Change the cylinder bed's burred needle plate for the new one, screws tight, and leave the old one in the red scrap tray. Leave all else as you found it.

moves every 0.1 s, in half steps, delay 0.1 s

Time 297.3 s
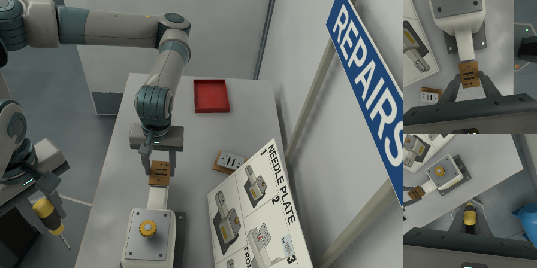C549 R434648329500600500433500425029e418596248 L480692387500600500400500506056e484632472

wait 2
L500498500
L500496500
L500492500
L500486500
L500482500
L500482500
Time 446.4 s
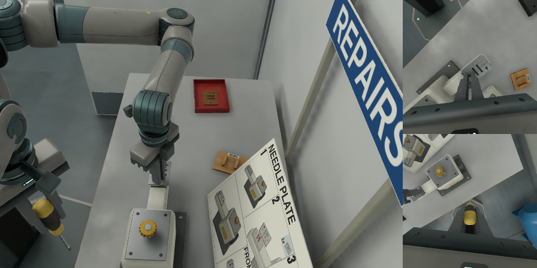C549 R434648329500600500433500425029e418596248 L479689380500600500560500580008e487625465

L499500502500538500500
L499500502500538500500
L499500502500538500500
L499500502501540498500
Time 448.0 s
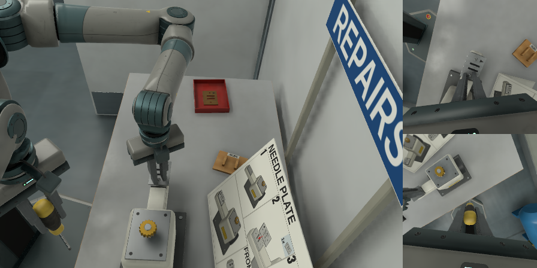C549 R434648329500600500433500425029e418596248 L479689380500600500589500545015e487624465

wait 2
L497498501500478500500
L497498501500438500500
L497498501500402500500
L498498499500382500500
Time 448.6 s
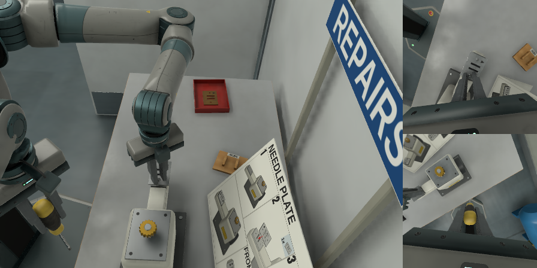C549 R434648329500600500433500425029e418596248 L479689380500600500583500556015e487624465

L498500499500376500500
L497500501500376500500
L497498501501376498500
L497498501501374498500
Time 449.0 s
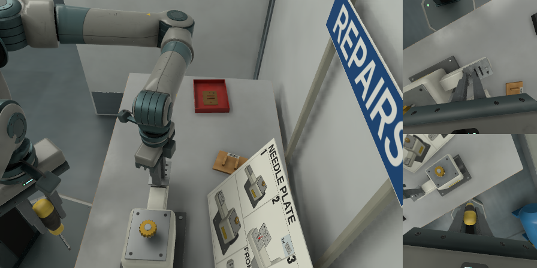C549 R434648329500600500433500425029e418596248 L479689380500600500526500597015e487627465

L497498501500374500500
L499500502500374500500
L499498502500374500500
L499498502500374500500
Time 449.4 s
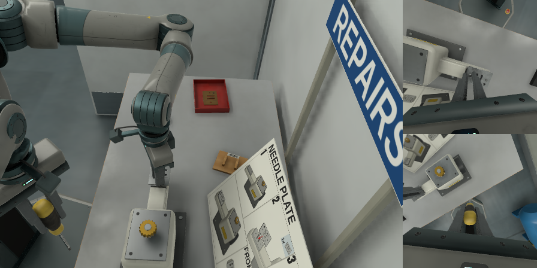C549 R434648329500600500433500425029e418596248 L479689380500600500453500588015e487629464

L497498501500376500500
L497498501500376500500
L497498501500376500500
L498500503500374500500
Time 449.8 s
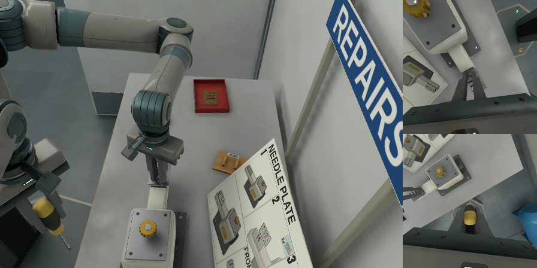C549 R434648329500600500433500425029e418596248 L479689380500600500406500533015e486632464

L499500502500376500500
L499498502500404500500
L499498502500444500500
hold
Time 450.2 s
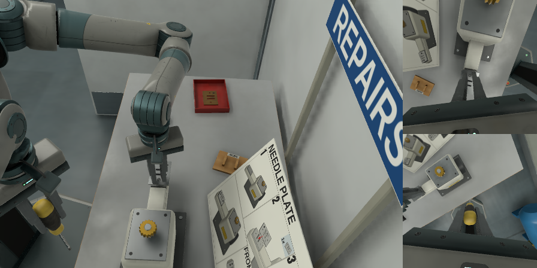C549 R434648329500600500433500425029e418596248 L479689380500600500407500464015e486635464

hold
hold
L498498499
hold
hold
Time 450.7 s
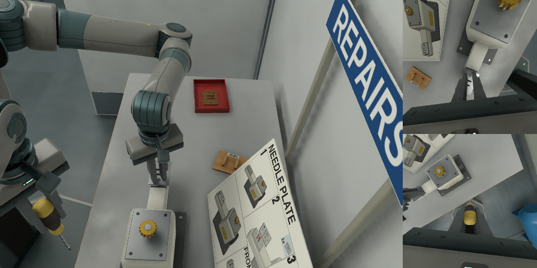C549 R434648329500600500433500425029e418596248 L480689380500600500411500455015e486636464

hold
L497498501500500500494
hold
L497498501500500500497
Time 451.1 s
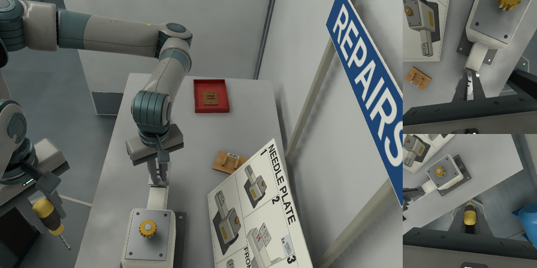C549 R434648329500600500433500425029e418596248 L480689380500600500411500455008e486636464

hold
hold
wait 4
L497498501500510500500
L497498501500540500500
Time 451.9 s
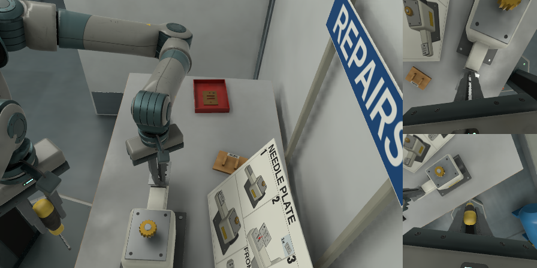C549 R434648329500600500433500425029e418596248 L480689380500600500411500455008e486636464

L497498501500570500500
L499498502500590500500
L499498502500596500500
L499498502500598500500
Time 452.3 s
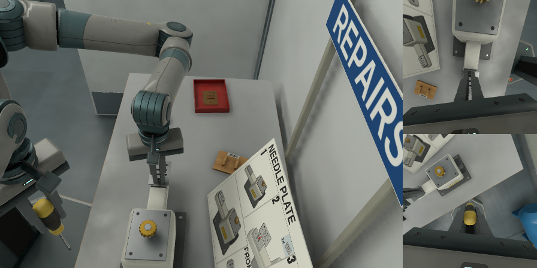C549 R434648329500600500433500425029e418596248 L479689380500600500401500487008e486635464

L499498502500598500500
L499498502500598500500
L499498502500598500500
L499498502501598498500
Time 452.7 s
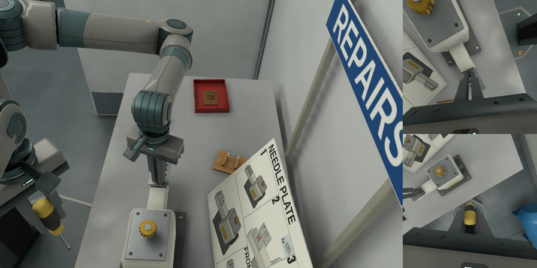C549 R434648329500600500433500425029e418596248 L479689380500600500410500544008e486633464

L499498502501598498500
L499498502500598500500
L497498501500598500500
L497498501498598499500
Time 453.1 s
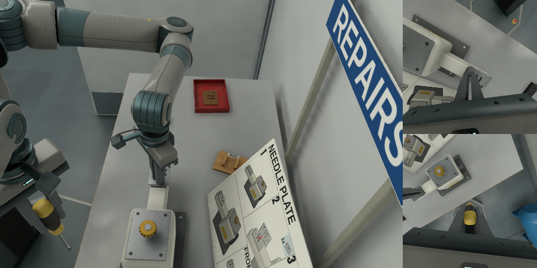C549 R434648329500600500433500425029e418596248 L479689380500600500443500582008e486631464

L497498501498600499500
L497498501500600500500
L497498501500598500500
L497498501500598500500
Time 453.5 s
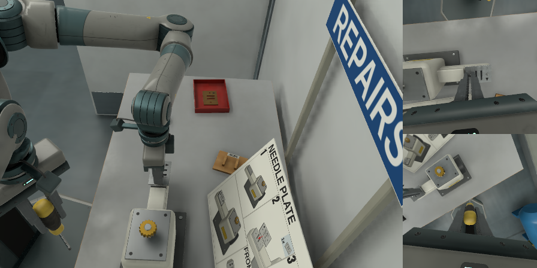C549 R434648329500600500433500425029e418596248 L479689380500600500506500600008e487629464

L497498501500598500500
L497498501500598500500
L497498501500598500500
L497498501500598500500
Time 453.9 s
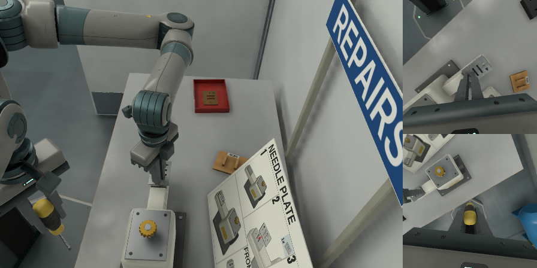C549 R434648329500600500433500425029e418596248 L479689380500600500560500580008e487628464

L497498501500598500500
L497498501500576500500
L497498501500544500500
hold
